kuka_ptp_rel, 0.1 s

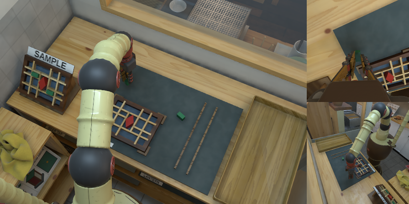R joints -33 38 25 71 0 46 43, 609 377 86, 0 0 -100, -17 -99 0, 18. Torso joints 255. Camera 77 -187 1352, 35 28 -89, 59 -81 -2

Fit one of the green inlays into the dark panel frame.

PTP_REL {A1 0.08, A2 -2.69, A3 1.04, A4 2.91, A5 0.73, A6 -0.78, A7 7.59}
GRIP(0.2)
